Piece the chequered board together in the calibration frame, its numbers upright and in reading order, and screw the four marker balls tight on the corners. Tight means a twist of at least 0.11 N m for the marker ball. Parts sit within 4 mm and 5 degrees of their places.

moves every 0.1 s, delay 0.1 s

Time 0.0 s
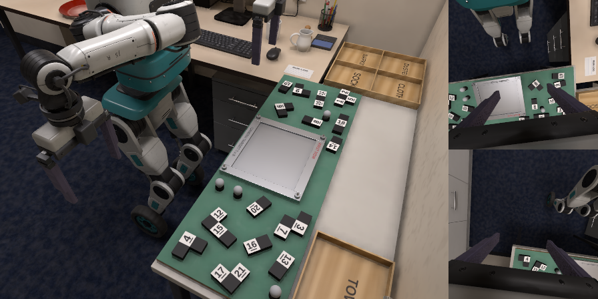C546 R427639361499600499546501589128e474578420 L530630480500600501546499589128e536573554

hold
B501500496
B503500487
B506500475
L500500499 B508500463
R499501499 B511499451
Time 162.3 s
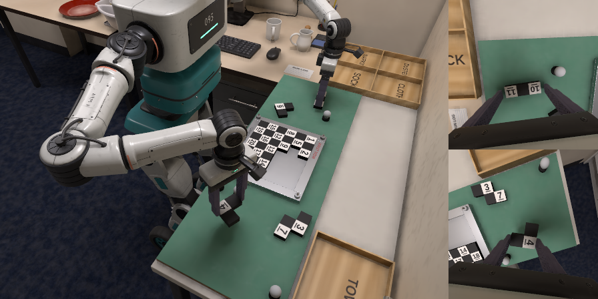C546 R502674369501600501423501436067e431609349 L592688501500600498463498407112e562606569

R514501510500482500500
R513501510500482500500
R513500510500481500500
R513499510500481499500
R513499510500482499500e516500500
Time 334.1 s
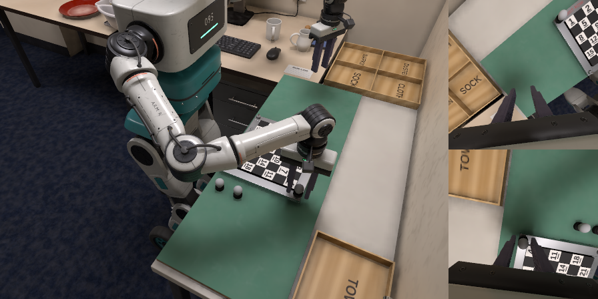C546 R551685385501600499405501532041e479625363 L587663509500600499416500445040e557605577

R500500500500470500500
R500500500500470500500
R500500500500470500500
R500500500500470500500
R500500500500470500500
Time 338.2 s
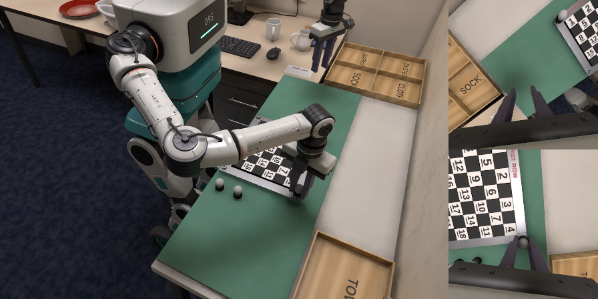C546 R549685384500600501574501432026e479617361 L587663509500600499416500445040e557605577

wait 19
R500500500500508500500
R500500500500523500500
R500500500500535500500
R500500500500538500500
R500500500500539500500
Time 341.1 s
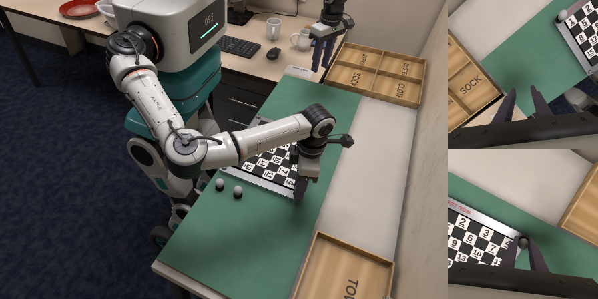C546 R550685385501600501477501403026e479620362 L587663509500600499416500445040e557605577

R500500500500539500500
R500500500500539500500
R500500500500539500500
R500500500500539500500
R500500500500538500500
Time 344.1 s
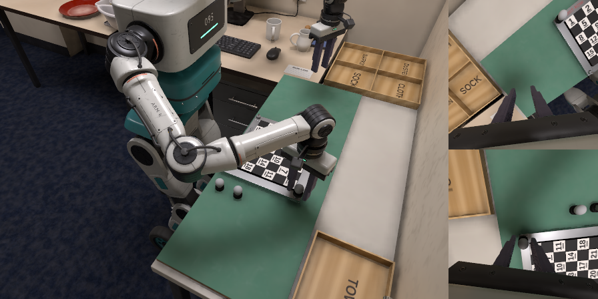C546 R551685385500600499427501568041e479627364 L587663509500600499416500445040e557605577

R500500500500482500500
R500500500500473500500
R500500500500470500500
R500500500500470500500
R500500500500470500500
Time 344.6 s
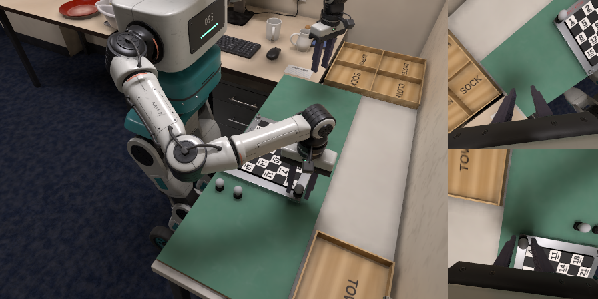C546 R551685385501600499405501532041e479625364 L587663509500600499416500445040e557605577

R500500500500470500500
R500500500500470500500
R500500499500470500500
R500500499500470500500
R500500500500470500500
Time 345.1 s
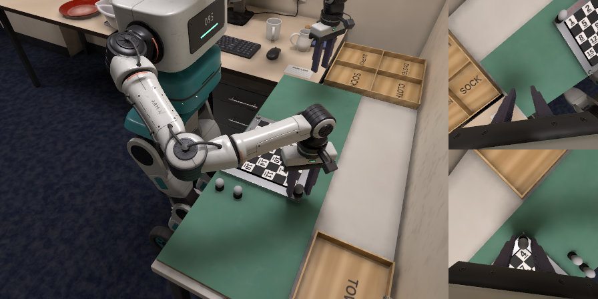C546 R550685385501600500402501481041e479623363 L587663509500600499416500445040e557605577

R500500501500470500500
R500499501500470500500
R500500500500470500500
R500500500500470500500
R501500500500470500500
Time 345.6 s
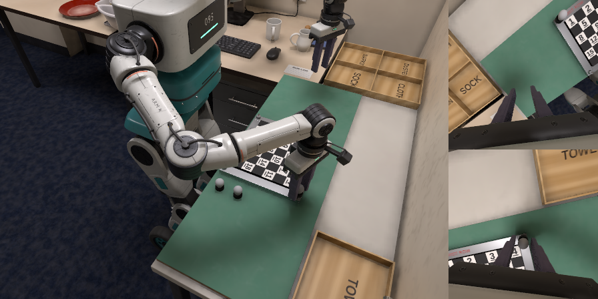C546 R550685385501600500433500426041e479621362 L587663509500600499416500445040e557605577

R501500500500470500500
R500500500500470500500
R500500500501470500500
R500500500501470500500
R500500499500470500500
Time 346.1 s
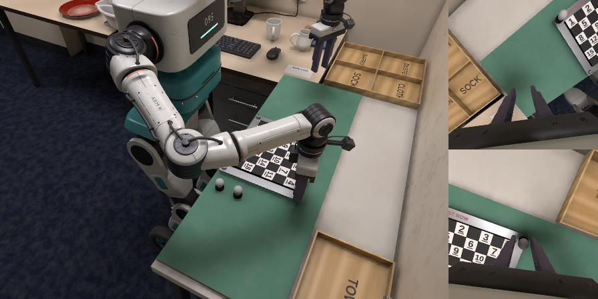C546 R550685385500600501479501402041e479620362 L587663509500600499416500445040e557605577

R500500500500470500500
R500500500500470500500
R500500500500470500500
R500500500500470500500
R499500500500470500500
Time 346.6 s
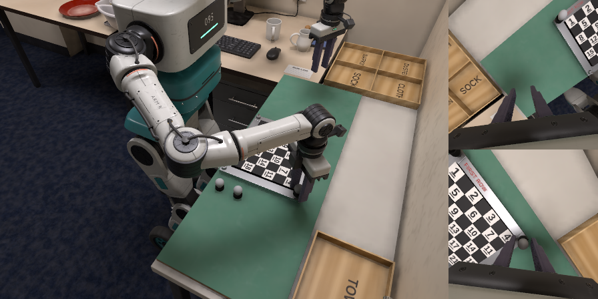C546 R549685384500600501541501409041e479618361 L587663509500600499416500445040e557605577

R499500500500470500500
R500500500500476500500
R501500500500488500500
hold
hold
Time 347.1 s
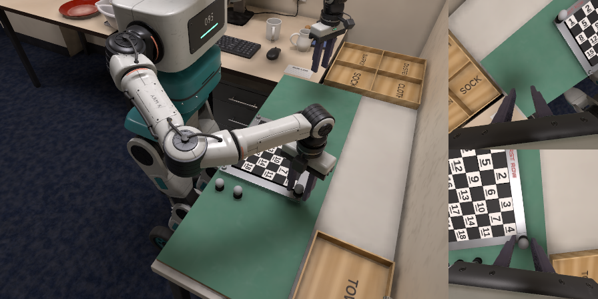C546 R549685384500600501573501432041e479617361 L587663509500600499416500445040e557605577

R500500500500500500500
hold
hold
hold
R500500500500500500496
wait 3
R500500500500500500496
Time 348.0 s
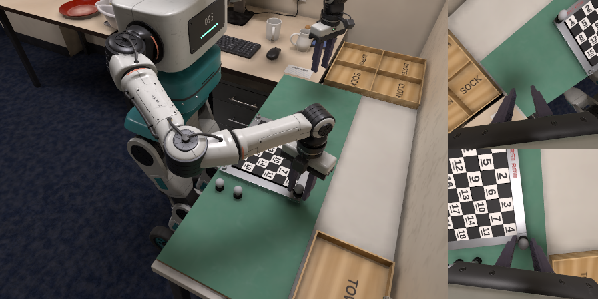C546 R550685384500600501573501432037e479617361 L587663509500600499416500445040e557605577

hold
R500500500500500500496
hold
R500500499500500500496
hold
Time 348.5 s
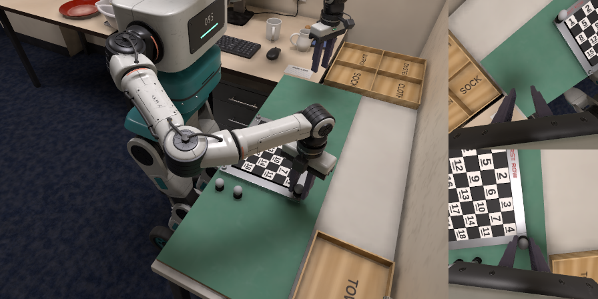C546 R549685384500600501574501432026e479617361 L587663509500600499416500445040e557605577

R500500499500500500496
hold
hold
R500500500
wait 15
R500500500500508500500
R500500500500523500500
R500500500500535500500
R500500500500539500500
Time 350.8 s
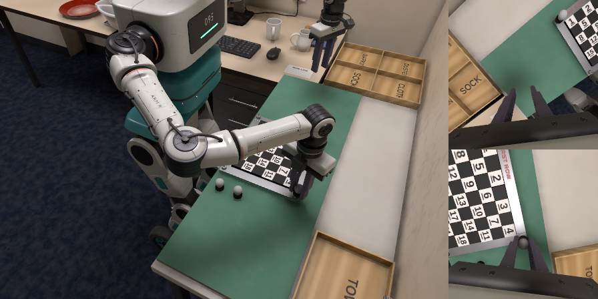C546 R549685384500600501556501417026e479618361 L587663509500600499416500445040e557605577

R500500500500539500500
R500500500500539500500
R500500500500539500500
R500500500500539500500
R500500500500539500500
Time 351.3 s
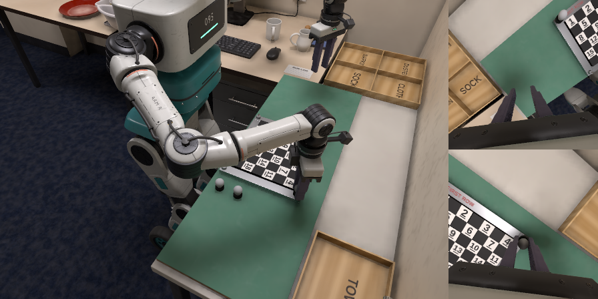C546 R549685385500600501484501401026e479620362 L587663509500600499416500445040e557605577

R500500500500539500500
R500500500500538500500
R500500500500538500500
R500500500500539500500
R500500500500539500500
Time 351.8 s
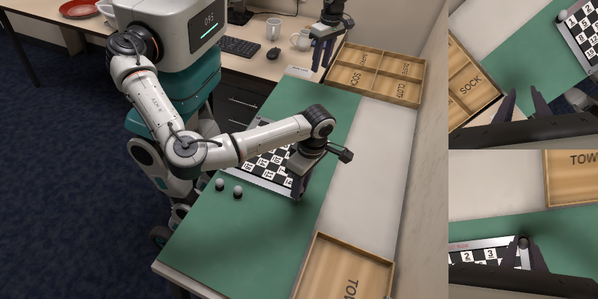C546 R550685385501600500426501432026e479622362 L587663509500600499416500445040e557605577

R500500500500539500500
R500500500500539500500
R500500500500539500500
R500500500500539500500
R500500500500539500500
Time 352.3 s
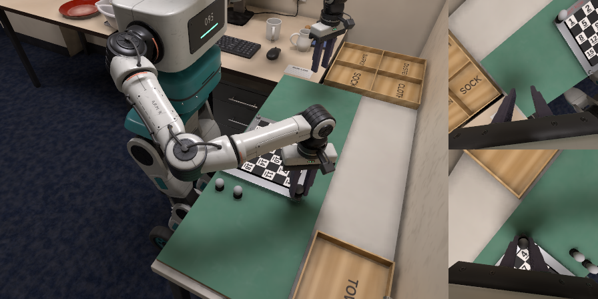C546 R551685385501600500400501501026e479624363 L587663509500600499416500445040e557605577

R500500500500539500500
R500500500500539500500
R500500500500531500500
R500500500500516500500
hold
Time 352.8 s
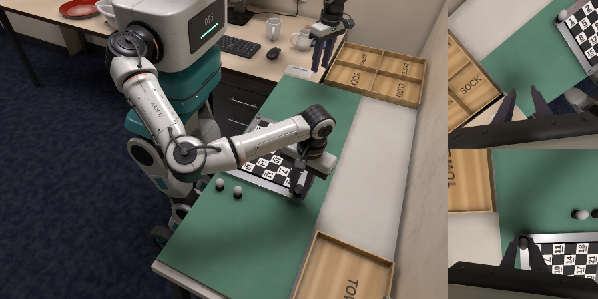C546 R551685385501600499426501567026e479627364 L587663509500600499416500445040e557605577

hold
R500500500500500500514
hold
hold
hold
hold
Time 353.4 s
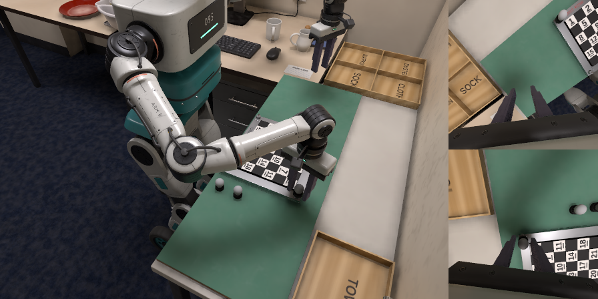C546 R551685385500600499427501568040e479627364 L587663509500600499416500445040e557605577

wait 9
R500500500500494500500
R500500500500482500500
R500500500500473500500
R500500500500470500500
R500500500500470500500
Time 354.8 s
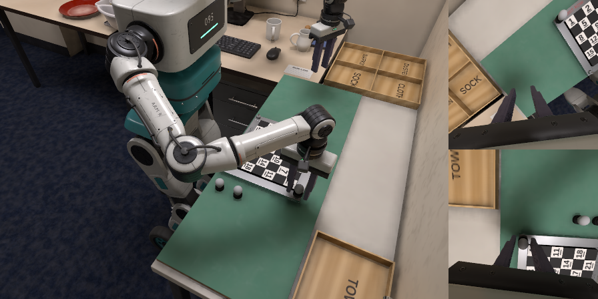C546 R551685385501600499410501544040e479626364 L587663509500600499416500445040e557605577

R500500500500470500500
R500500500500470500500
R500500500500470500500
R500500500500470500500
R500500500500470500500
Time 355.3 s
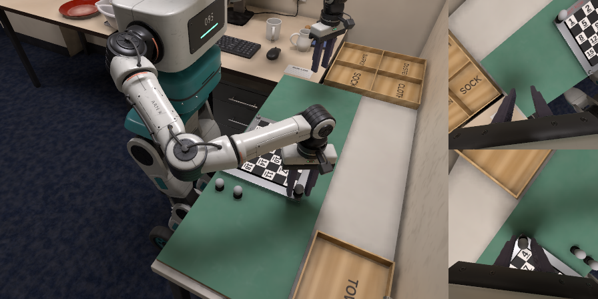C546 R551685386501600500400501493040e479624363 L587663509500600499416500445040e557605577

R500500500500470500500
R501500500500470500500
R501499500500470500500
R500500500500470500500
R499500500500470500500
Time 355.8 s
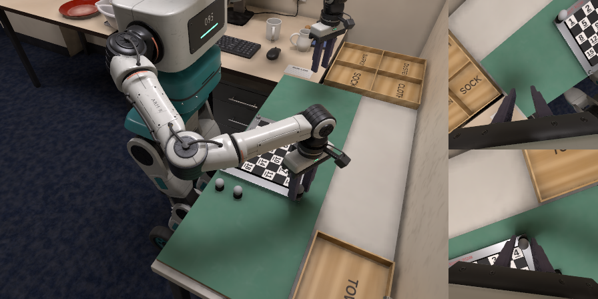C546 R550685385501600500420500439040e479622363 L587663509500600499416500445040e557605577

R500500500500470500500
R500500500500470500500
R500500500501470500500
R500500500501470500500
R500500499500470500500
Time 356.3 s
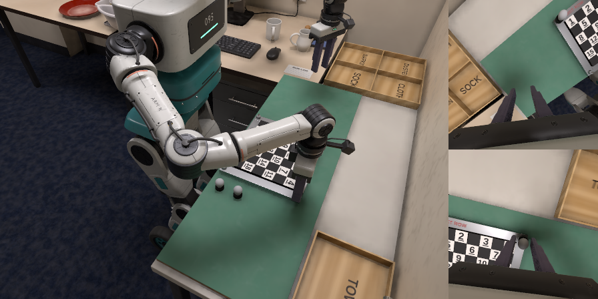C546 R550685385500600501467501406040e479620362 L587663509500600499416500445040e557605577

R500500500500470500500
R500500500500470500500
R500500500500470500500
R500500500500470500500
R500500500500470500500
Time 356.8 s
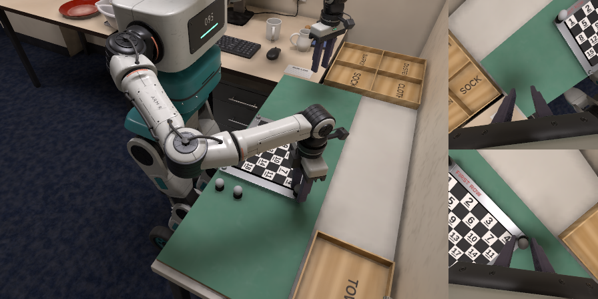C546 R549685384500600501530501405040e479619361 L587663509500600499416500445040e557605577

R500500500500470500500
R500500500500470500500
R500500500500476500500
R500500500500488500500
hold
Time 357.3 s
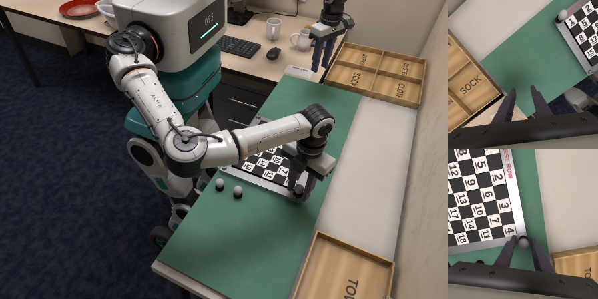C546 R549685384500600501571501430040e479618361 L587663509500600499416500445040e557605577

hold
R501500500500500500500
hold
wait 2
R500500500500500500496
hold
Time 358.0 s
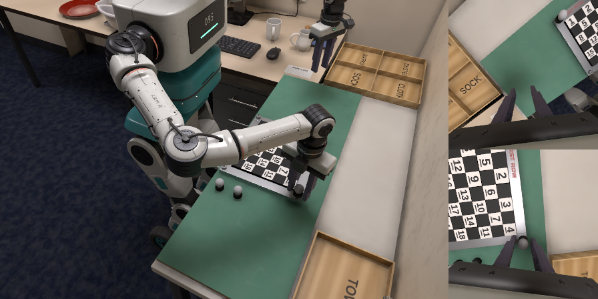C546 R550685384500600501573501432040e479618361 L587663509500600499416500445040e557605577

hold
R500500500500500500496
hold
R500500500500500500496
hold
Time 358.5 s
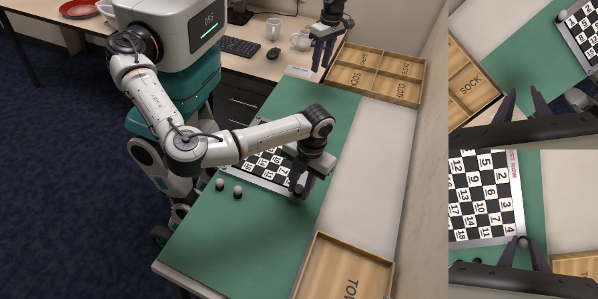C546 R550685384500600501573501432029e479618361 L587663509500600499416500445040e557605577

R500500500500500500496
hold
R500500499500500500496
hold
hold
hold
hold
hold
R500500500
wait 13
R500500500500508500500
R500500500500523500500
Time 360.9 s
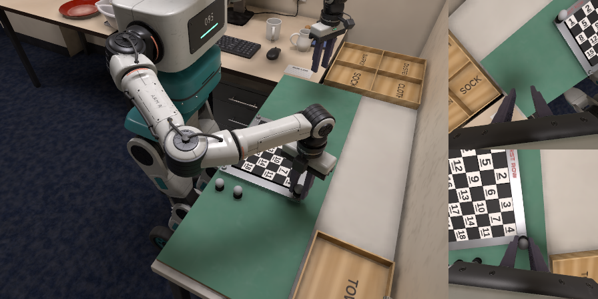C546 R550685384499600501572501431026e479618361 L587663509500600499416500445040e557605577

R500500500500535500500
R500500499500539500500
R500500499500539500500
R500500499500539500500
R500500500500539500500
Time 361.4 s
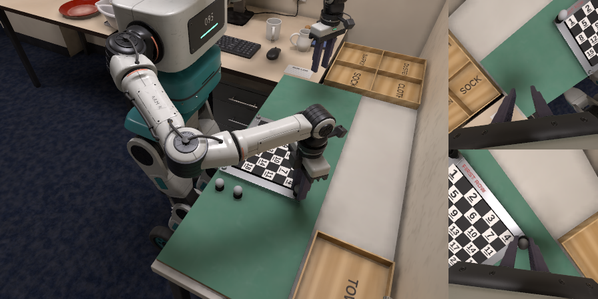C546 R549685385500600501513501401026e479619362 L587663509500600499416500445040e557605577

R500500500500539500500
R500500500500538500500
R500500500500538500500
R500500500500539500500
R500500500500539500500
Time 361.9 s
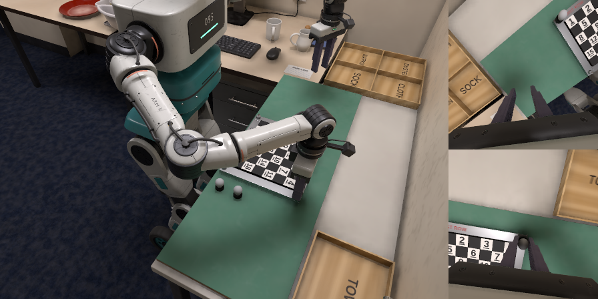C546 R550685385501600501443501418026e479622362 L587663509500600499416500445040e557605577

R499500500500539500500
R499500500500539500500
R499500500500539500500
R500500500500539500500
R500500500500539500500
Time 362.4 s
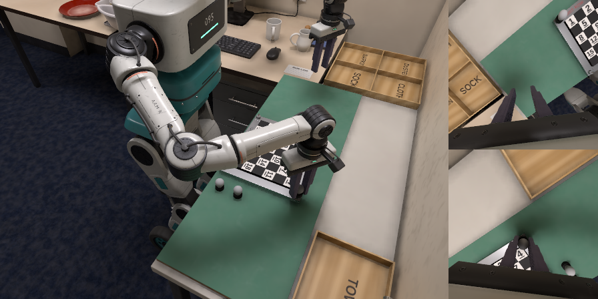C546 R551685385501600500402501479026e479624363 L587663509500600499416499445040e557605577

R500500500500539500500
R500500500500539500500
R500500500500539500500
R500500500500539500500
R500500500500531500500
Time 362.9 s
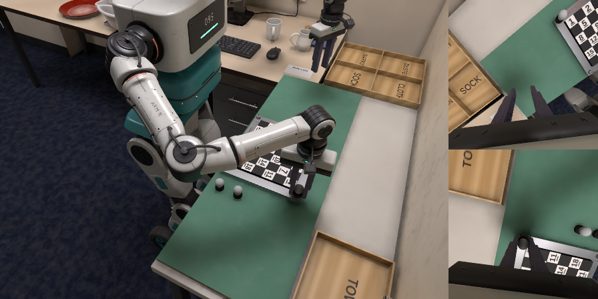C546 R551685385501600499414501552026e478627364 L587663509500600499416500445040e557605577

R500500500500515500500
R500500500500504500500
hold
hold
R500500500500500500514
hold
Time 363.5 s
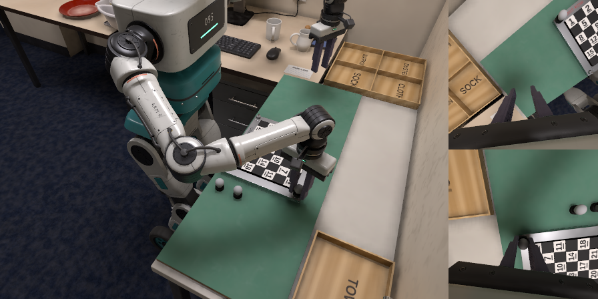C546 R551685385501600499427501568026e478627364 L587663509500600499416500445040e557605577

hold
hold
hold
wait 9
R500500500500494500500
R500500500500482500500
